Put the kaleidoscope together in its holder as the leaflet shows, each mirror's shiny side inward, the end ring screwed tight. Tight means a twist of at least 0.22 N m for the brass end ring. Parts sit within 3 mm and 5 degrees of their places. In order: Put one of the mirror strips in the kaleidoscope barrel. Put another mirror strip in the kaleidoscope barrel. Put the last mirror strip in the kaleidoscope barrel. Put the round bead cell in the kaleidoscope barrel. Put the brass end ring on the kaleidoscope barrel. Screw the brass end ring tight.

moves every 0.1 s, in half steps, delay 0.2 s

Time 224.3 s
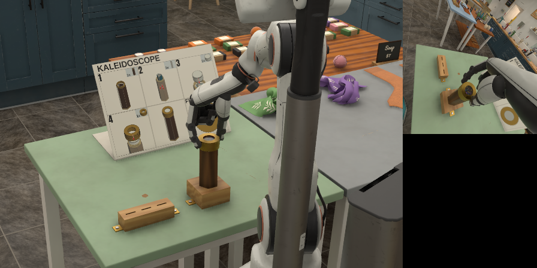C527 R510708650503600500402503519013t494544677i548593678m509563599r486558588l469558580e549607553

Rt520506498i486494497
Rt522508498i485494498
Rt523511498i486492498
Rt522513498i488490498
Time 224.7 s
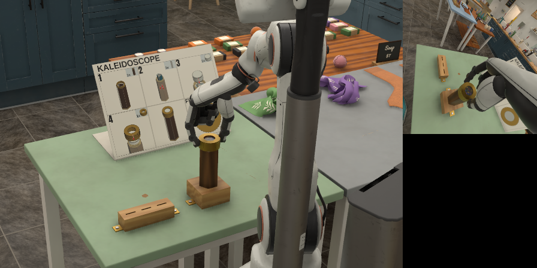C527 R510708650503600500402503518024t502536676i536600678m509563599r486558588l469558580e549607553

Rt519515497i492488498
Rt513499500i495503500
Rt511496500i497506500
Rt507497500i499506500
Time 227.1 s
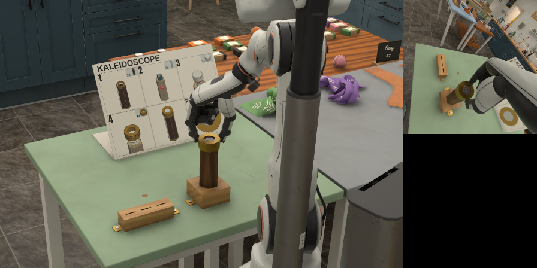C527 R510708651503600501402502518025t510536676i521602678m509563599r486558588l469558580e549607554

R498500493500502500500t506496500
Rt501498500
Rt498500500i501501500
Ri502500500
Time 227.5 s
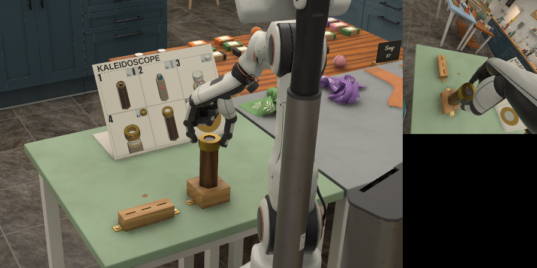C527 R510708649503600501402502519038t523528677i519610678m509563599r486558588l469558580e549607553

Rt501500500i500499500
Rt500498500i501498500m500499505r500500503l500499501
Rt499498500m500499506l500499502
Rt499502500i501497500r500499505l501497504
Rt499506500i500494500r500499503
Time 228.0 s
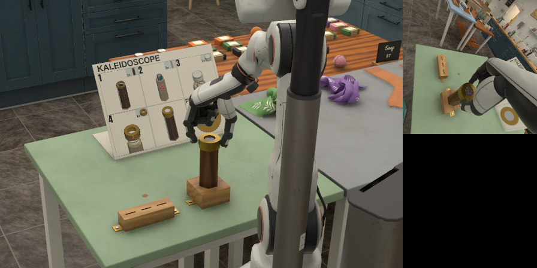C527 R510708649503600501402502519038t522526677i521609678m509562602r486558590l469558581e549607552

R502500501
Rt499500500i500494500
Rt500503499i500496499
Rt500512498i501488498m500500497r500500497l501501498
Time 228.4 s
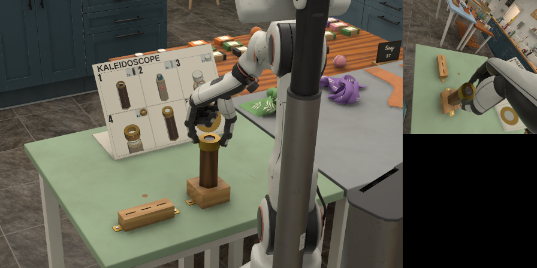C527 R510708650503600501402502519033t522529677i521604678m509562605r486557594l470555585e549607553

Rt501522496i502481496m500499495r500500496l501501496
Rt502524495i503478495r500500496
Rt502524495i503477495m500500495r500500496l501501496
Rm500500496r500500496l501501496
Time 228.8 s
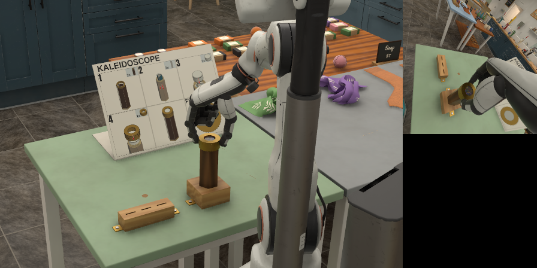C527 R510708650503600501402502519031t521530677i521603678m509562601r486557591l470556582e549607553

Rm500500496r500501496
Rm500500496r500501496l500501497
Rm500500496r500501496l500501497
Rm500500496r499501496l500501497
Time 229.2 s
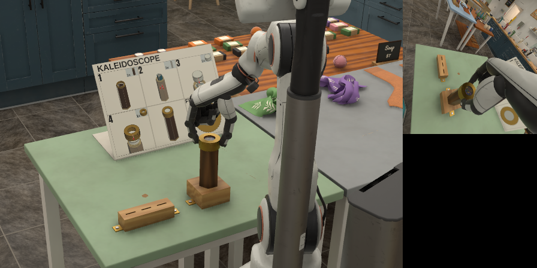C527 R510708650503600501402502519030t522530677i522602678m509562597r486557586l470557578e549607553

Rm500501496r499501497l500501497
hold
Rm500502498r500502498l500501498
hold
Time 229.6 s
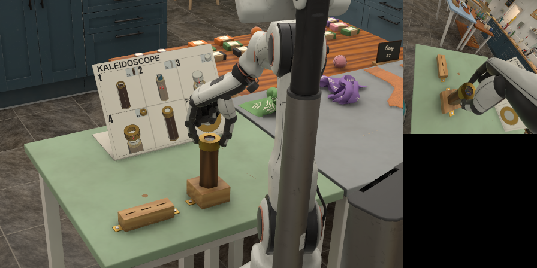C527 R510708650503600501402502519031t522530677i522602678m509562591r486559581l469559573e549607553

R500498500500502500500
hold
R501498498500504500500
hold
R501498498500504500500
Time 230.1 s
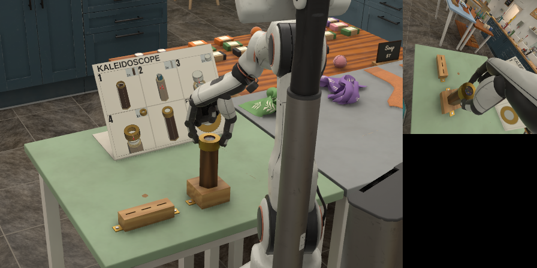C527 R510708650503600500402503520032t522530677i522602678m509564589r486560580l469560572e549607553

R500498500500504500500
R500498500502504501500
R501498498502506501500
hold
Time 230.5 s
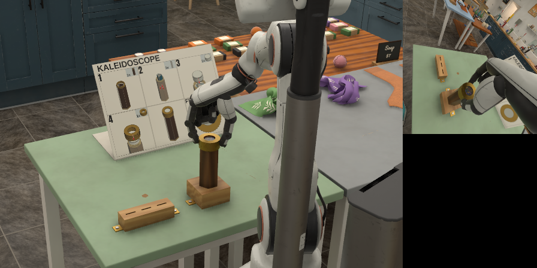C527 R510708650503600500403502523032t521530677i522602678m509564589r486560580l469560572e549607552

R500498500500504500500
R499498502500504500500
R500498500500504500500t504524495r499501499
R501498498500504500500
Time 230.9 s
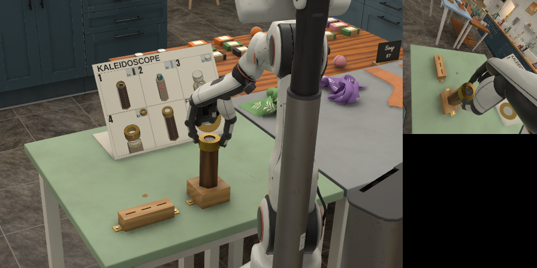C527 R510708650502600501403502526032t520530677i522602678m509564589r486560580l469560572e550607551

R500498500500504500500
hold
hold
hold
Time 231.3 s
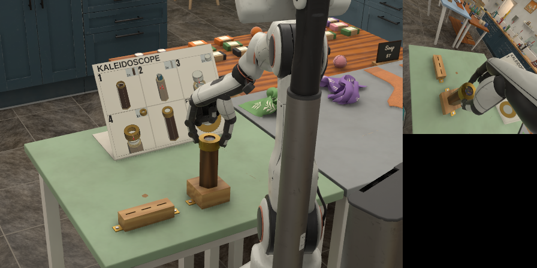C527 R510708650503600500404502528032t520530677i522602678m509564589r485561579l469560572e549607550

R500498500500504500500t505524495i501478495
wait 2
Rt507524495
R500500500500500500500
hold
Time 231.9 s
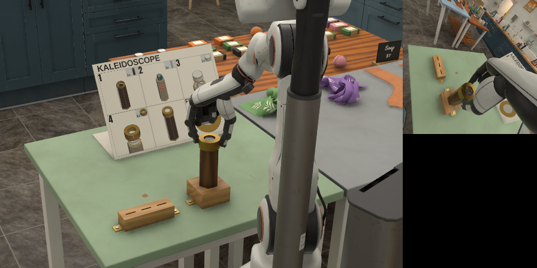C527 R510708650503600500404503528032t520530677i522602678m509564589r485561579l469560572e549607550

hold
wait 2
Rt504516497i501486497
Rt501504500i500497500
Rt500499500i500501500
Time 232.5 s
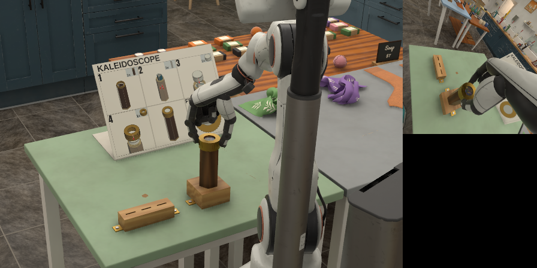C527 R510708650503600500404503528033t521529677i521603678m509564589r485561579l469560572e549607550

Rt500499500i500501500
R501500498t500499500i500502500
Rt500498500i500502500
Rt501494500i500507500m500499504r500499502l500499502
Rt501490500i500509500m500498509r501495505l501496504
Rt501493500m500497511r500498509l500498506
Rm500500509r500499506l502497506
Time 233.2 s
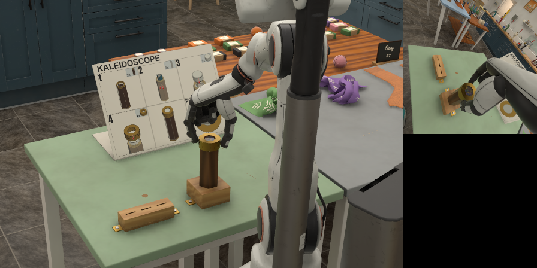C527 R510708650503600500404503528041t521524677i521609678m509563592r486560580l469559573e549607550

Rm500500506r500500503l501499508
Rm500501504r500500503
R501496498t500499500i500501500r500500503
R500488500r500500503
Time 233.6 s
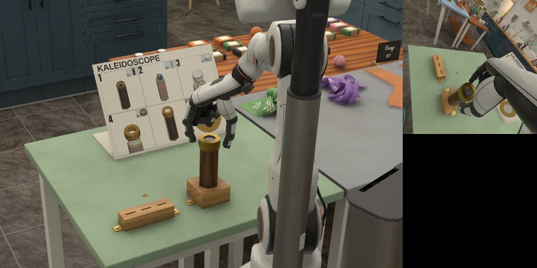C527 R510708650503600500404503528048t521518677i521614678m509562603r486557588l470555582e549607550

R498480499t500498500i500502500m500500501r500500503l501500501
R499472497i500502500r500500503
R499464496t500498500i500503500
R501454498
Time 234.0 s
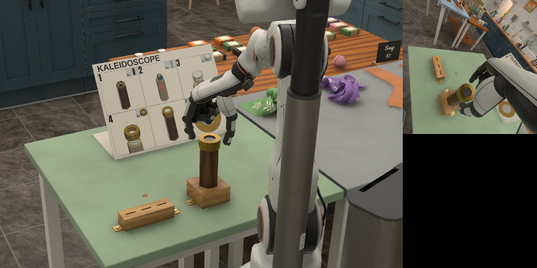C527 R509705650503600500404502529050t521517677i521615678m509562605r486557592l470555584e549606549

R502446501t500498500i500502500
R502444501
R500444500t500498500i500502500
R500446500
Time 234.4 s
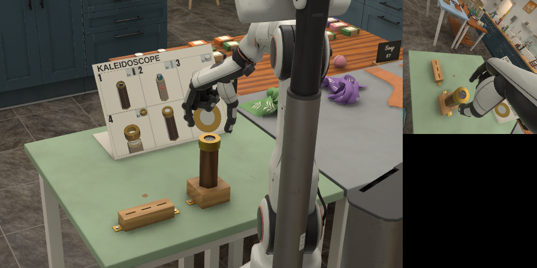C527 R510695650503600500404502529054t521515677i521618678m509562605r486557593l470555585e550606546

R500448500t500498500i500502500
R500454500i500502500
R500464500t500497500i500502500
R501474498i500502500
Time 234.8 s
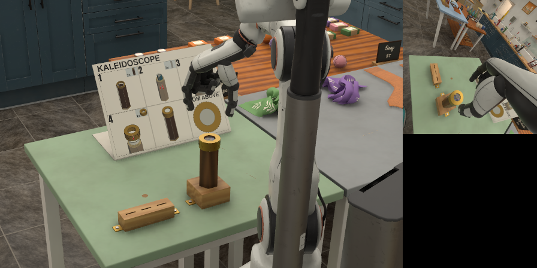C527 R509683650503600500404502529056t521513677i521620678m509562605r486557594l470555585e550606544

R501482498
hold
hold
hold
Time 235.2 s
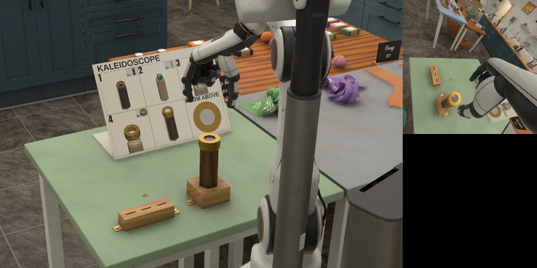C527 R509678650503600500404502529060t521511677i521622678m509562605r486557594l470555585e550606543

hold
hold
hold
hold
